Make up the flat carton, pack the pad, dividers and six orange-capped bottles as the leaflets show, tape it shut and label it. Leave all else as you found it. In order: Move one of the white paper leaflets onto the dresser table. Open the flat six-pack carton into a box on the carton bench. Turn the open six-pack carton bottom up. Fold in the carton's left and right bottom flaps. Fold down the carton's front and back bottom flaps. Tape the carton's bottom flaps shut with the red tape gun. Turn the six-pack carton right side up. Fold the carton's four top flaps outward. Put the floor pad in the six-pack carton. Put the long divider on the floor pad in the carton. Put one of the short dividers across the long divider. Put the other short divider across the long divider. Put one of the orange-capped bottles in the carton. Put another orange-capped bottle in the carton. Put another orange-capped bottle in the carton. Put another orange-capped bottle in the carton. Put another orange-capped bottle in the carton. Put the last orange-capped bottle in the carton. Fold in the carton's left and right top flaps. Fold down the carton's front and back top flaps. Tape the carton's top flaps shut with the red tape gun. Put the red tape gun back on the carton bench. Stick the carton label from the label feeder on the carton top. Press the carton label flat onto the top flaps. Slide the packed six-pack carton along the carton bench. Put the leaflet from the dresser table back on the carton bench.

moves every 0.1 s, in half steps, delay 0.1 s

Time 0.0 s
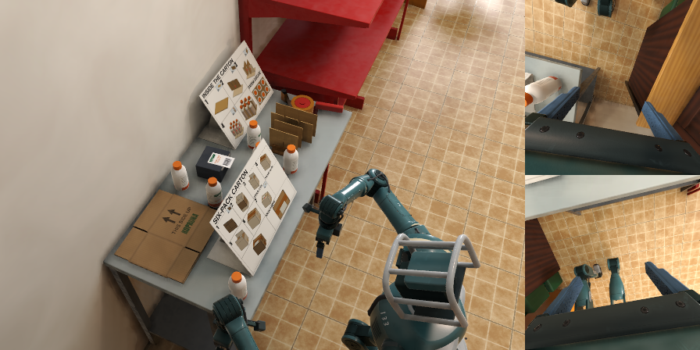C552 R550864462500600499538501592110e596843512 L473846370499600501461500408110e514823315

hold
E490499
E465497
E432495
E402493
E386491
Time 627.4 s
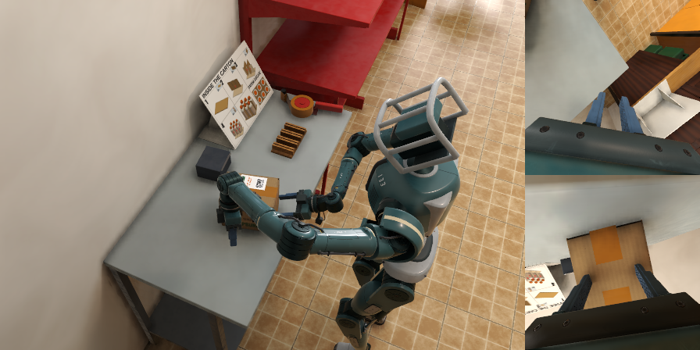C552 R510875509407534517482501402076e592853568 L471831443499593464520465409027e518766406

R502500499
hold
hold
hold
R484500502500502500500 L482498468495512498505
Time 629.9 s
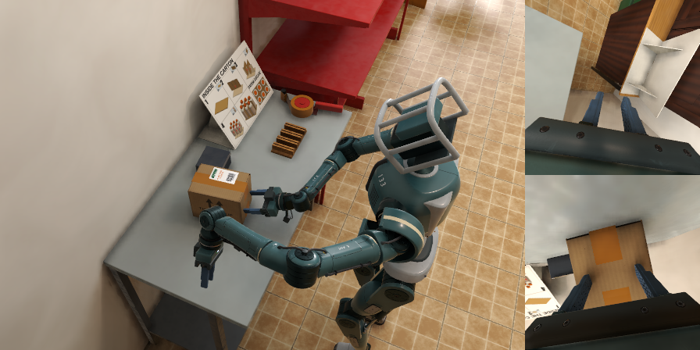C552 R481875515409534526473501404077e579848558 L453831408486587452474450417033e521773390

R484500509500504500500
R470500512
R463500515500504500500
R463500515500506500500
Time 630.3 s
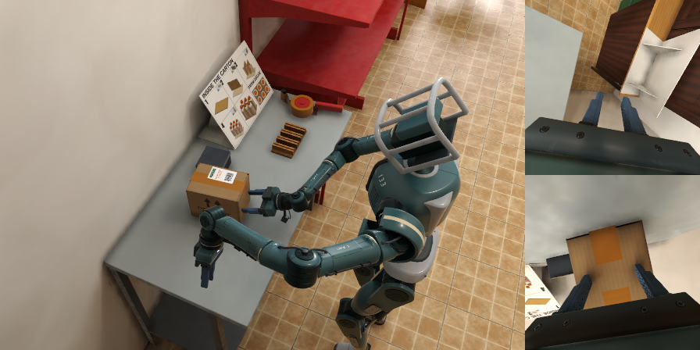C552 R477875516410534527472501404077e577847556 L453831408486587452474450417033e521773390

R465500515
R466500516500506500500
R468500516
R467500514500504500500
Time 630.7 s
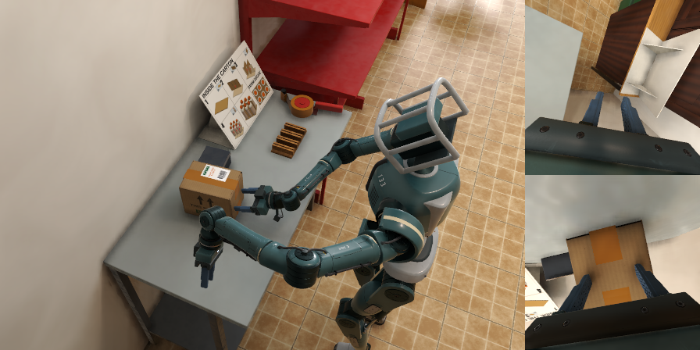C552 R471875518411534529469501405077e573845552 L453831408486587452474450417033e521773390

R467500514500504500500
R468500516500506500500
R466500516
R466500516500504500500
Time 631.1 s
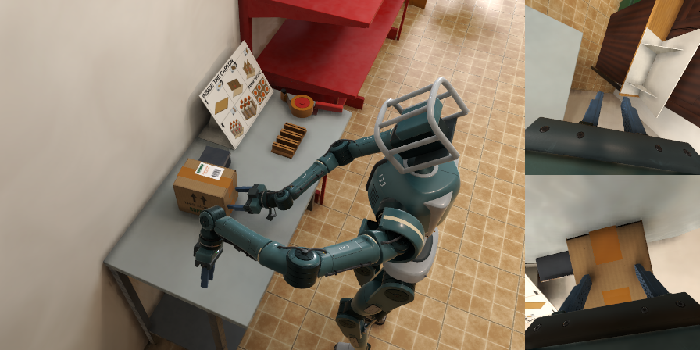C552 R466875520411534531467501405077e571844549 L453831408486587452474450417033e521773390

R468500516501504502500
R469500515501506502500
R479500511
hold
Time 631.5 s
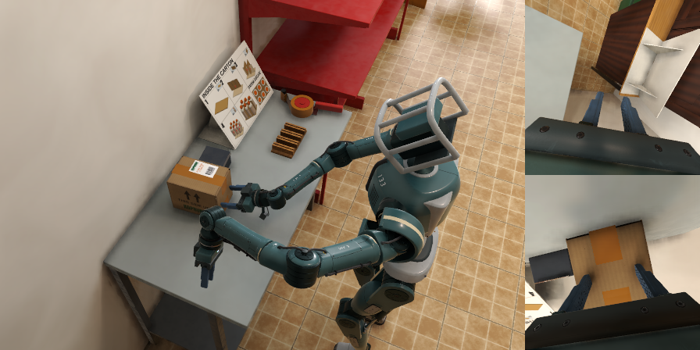C552 R459875522412533533465501406077e568841545 L453831408486587452474450417033e521773390

hold
R513498501
R531494496
R550494486
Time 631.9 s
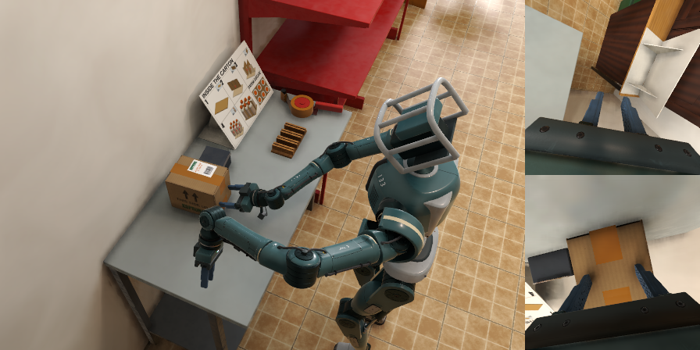C552 R460875522412533534464501407076e569842546 L453831408486587452474450417033e521773390

R565492484499500498500e523516540
R574484500498500496500
R574478521499500492500
R568476543497502488500
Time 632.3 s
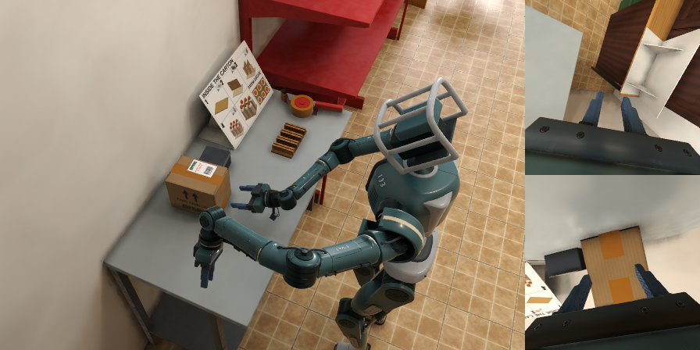C552 R474872521413535533465501407076e575845558 L453831408486587452474450417033e521773390

R556474557495502489500
R549474566495502487500
R545474570495500487500
R543472571495500487500
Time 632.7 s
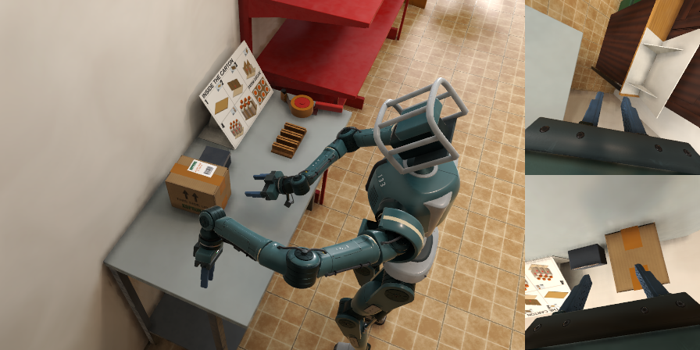C552 R486866533417544533464501407076e583842572 L453831408486587452474450417033e521773390

R545470572495502487500
R547472571495502487500
R545474570496502486500
R544476568496502486500
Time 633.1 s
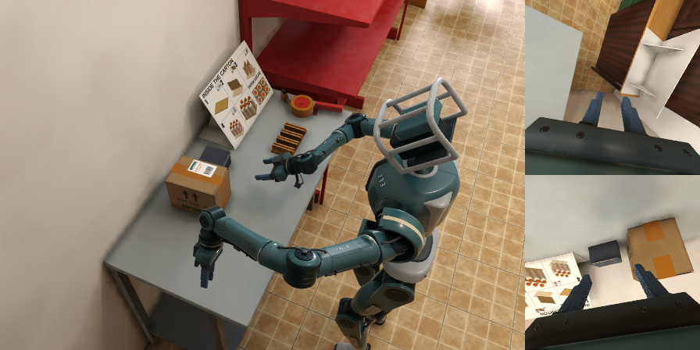C552 R496860548421553531463501407076e592837585 L453831408486587452474450417033e521773390

R546476570495502487500
R546476570495500487500
R544474568495500487500
R544472570495502487500
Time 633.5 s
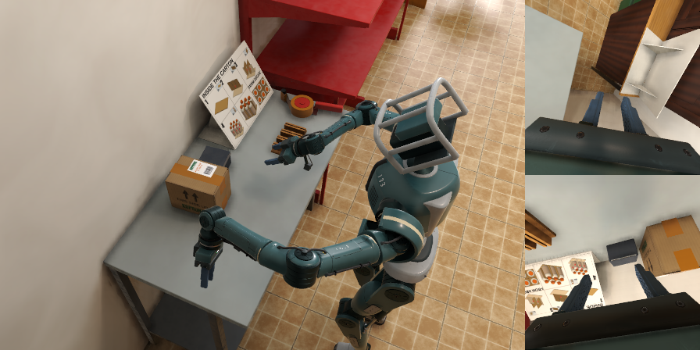C552 R505855563427561530463501407076e604829596 L453831408486587452474450417033e521773390

R546472568495502487500
R547474565495500487500
R546474563495500487500
R547474567495502487500
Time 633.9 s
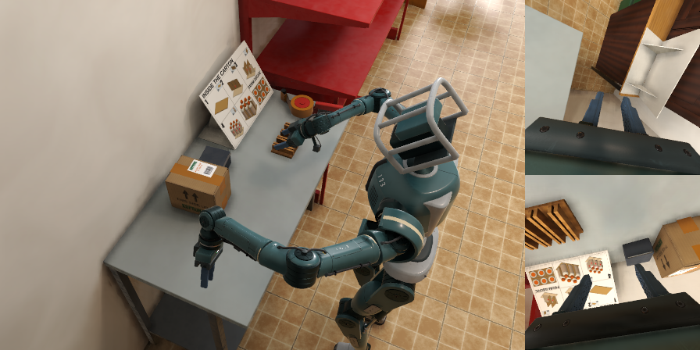C552 R515849577433569527463501407076e616820603 L453831408486587452474450417033e521773390

R548474569496502484500
R547474567496500486500
R547474565495500487500
R543476562495502487500
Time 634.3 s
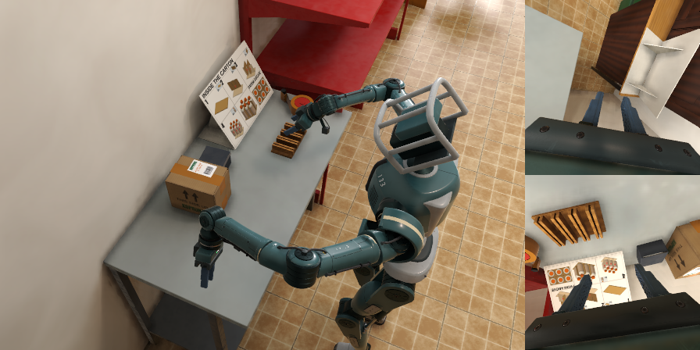C552 R525844591440576525462501407076e627812606 L453831408486587452474450417033e521773390

R539476557495502489500
R534482544496500491500
R525486533498500494500
R514492518
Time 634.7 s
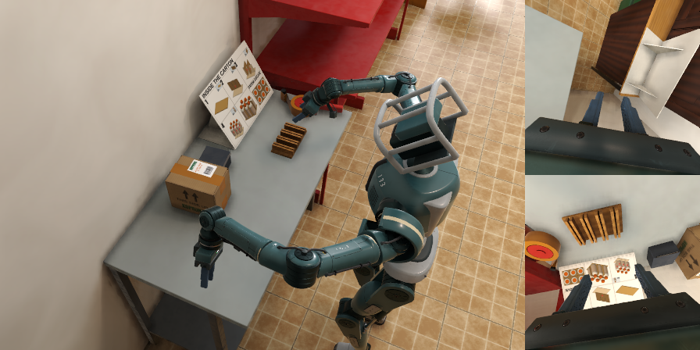C552 R533839602446581523462501408076e634808607 L453831408486587452474450417033e521773390

hold
hold
hold
B500501500
B499504500
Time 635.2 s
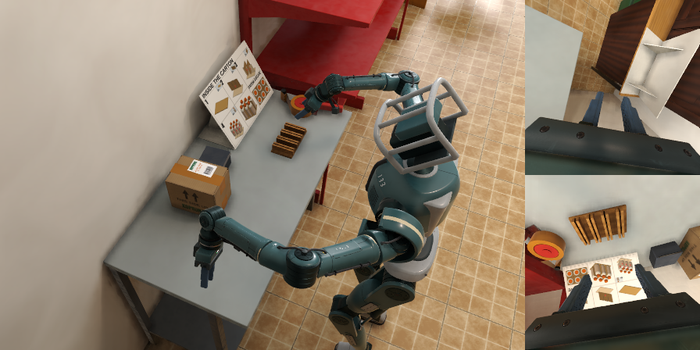C552 R534838603447581523462501408076e635807607 L453831408486587452474450417033e521773390

B498508500
B496512500
B495516500
R500500500 B494520500
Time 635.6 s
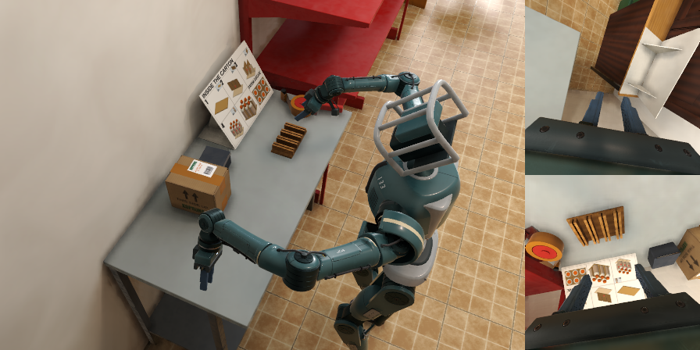C552 R533838600447581523462501408076e634807602 L453831404486587452474450417033e521773385

B493523500
B492526500
B492529500
B491532500
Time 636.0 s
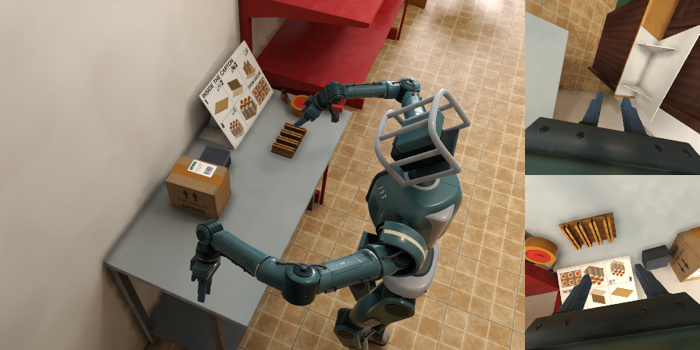C552 R532839589447581523462501408076e633807591 L452831393486587452474450417033e519773374

B490535500
B489536500
B489538500
R500500500499500498500 B489539500
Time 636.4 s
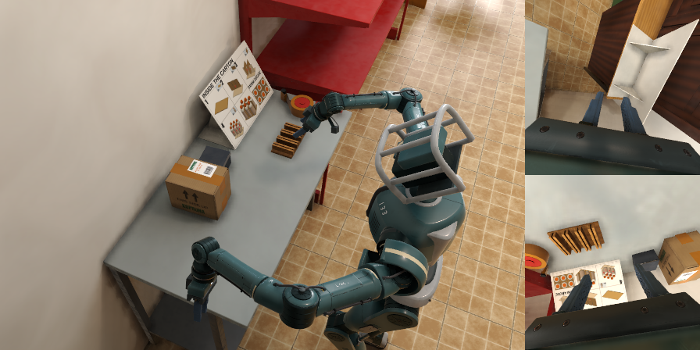C552 R531839574447581523462501408076e632807575 L450831378486587452474450417033e518773358

B489539500
B489539500
B489539500
B489538499
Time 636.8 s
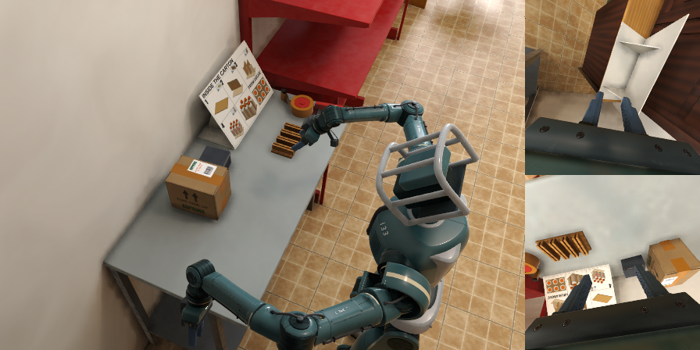C552 R528839556447582523462501408076e629807557 L448831360486587452474450417033e516773341

B489536499
B489535500
B490534500
B491531500
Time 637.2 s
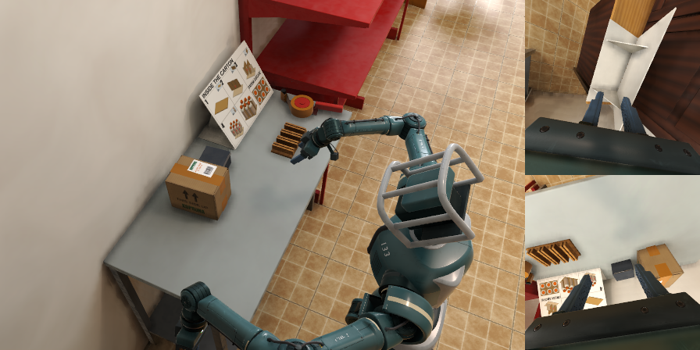C552 R527839540447582523462501408076e628807542 L446831345486587452474450417033e514773325

B492528500
B493525500
B494522500
B495518500
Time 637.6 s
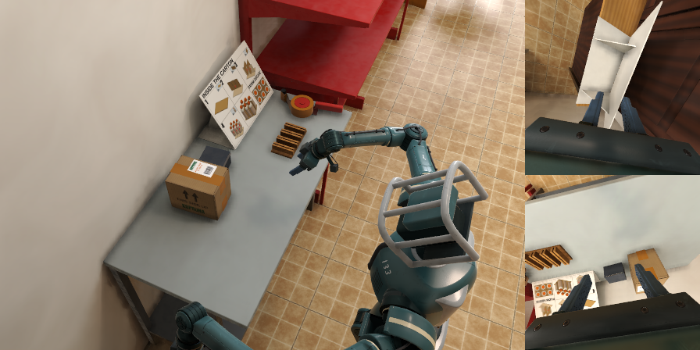C552 R526838528447582523462501408076e627807530 L445831333486587452474450417033e513773314

B496514500
B497510500
B498506500
hold
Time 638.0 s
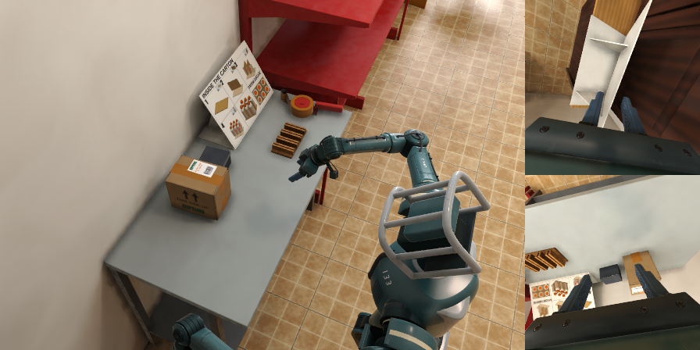C552 R525838523447582523462501408076e626807526 L444831327486587452474450417033e512773309

hold
hold
hold
hold
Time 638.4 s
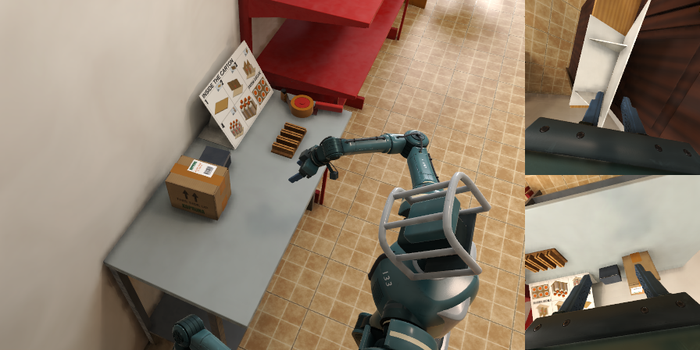C552 R525839523447582523462501408076e626807526 L444831327486587452474450417033e512773309

E505500
E524500
E555500
E587500
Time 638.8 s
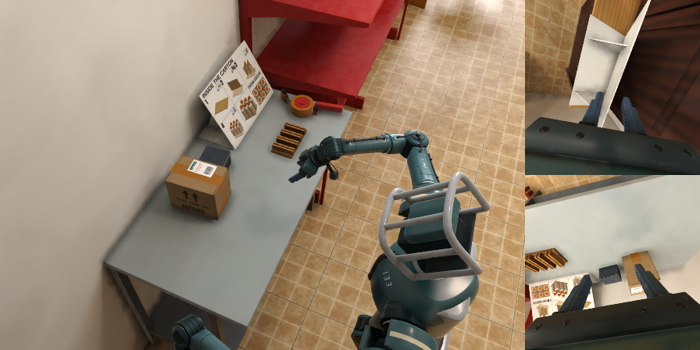C552 R525839522447582523462501408076e626807525 L444831327486587452474450417033e512773309

E607500
E607500
E589500
E555500
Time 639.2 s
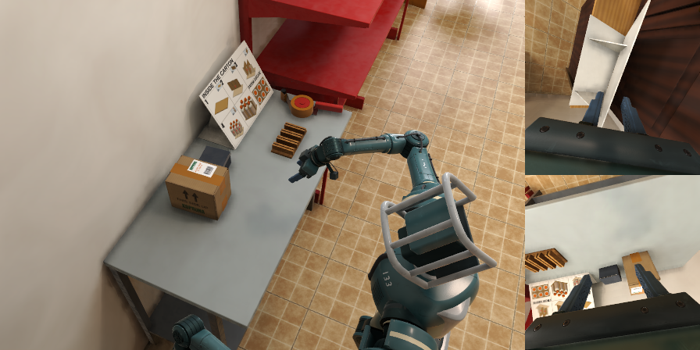C552 R525839522447582523462501408076e626807525 L444831327486587452474450417033e512773309

hold
hold
hold
hold
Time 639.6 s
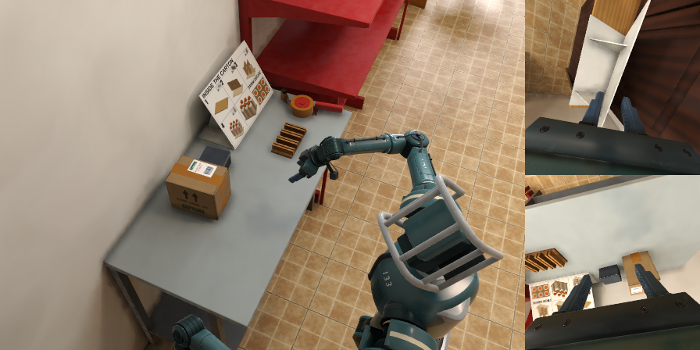C552 R525839522447582523462501408076e626807525 L444831327486587452474450417033e512773309

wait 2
L497508495500502500500
L492516488500506500500e501516488
L486524481502510500500
L483530476502510502500
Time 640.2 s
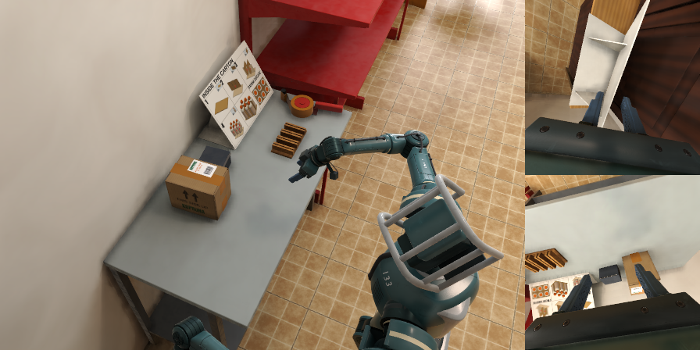C552 R525838522447582523462501408076e626807525 L443832326485587452473450418033e512775308

L481536473502512502500
L480540471500512502500
L480542469500510500500
L484544470500508500500
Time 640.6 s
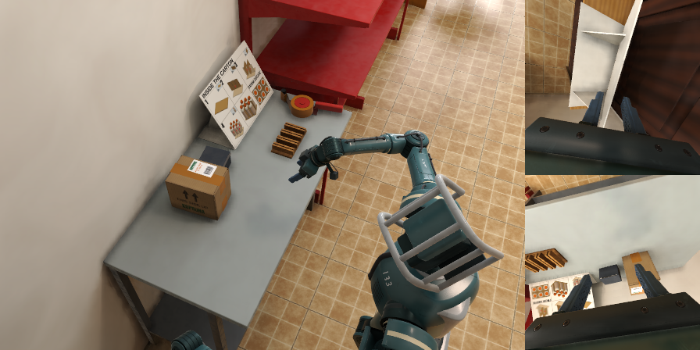C552 R525839522447582523462501408076e626807525 L439841319480587455466450420033e513780305

L488546473
L489548475
L489546477
L488538479
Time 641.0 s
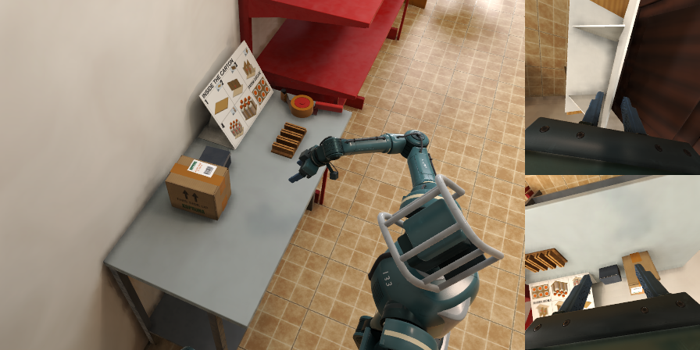C552 R525839522447582523462501408076e626807525 L436851314479587455464451421033e512784304

L491532484
L496524489e499520496
L497512495
L498504498
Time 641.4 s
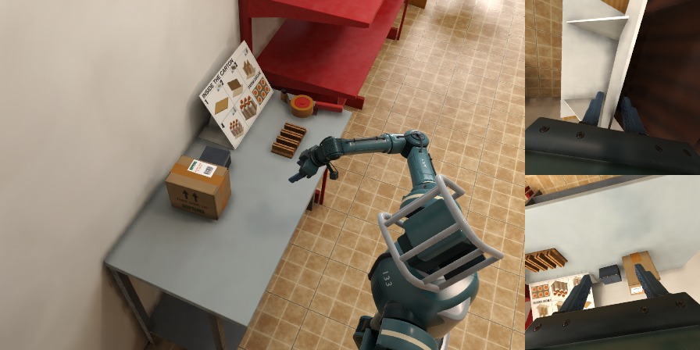C552 R525838522447582523462501408076e626807525 L435857311479587455464451421033e511788304

hold
hold
L502500500500500500468
hold
hold
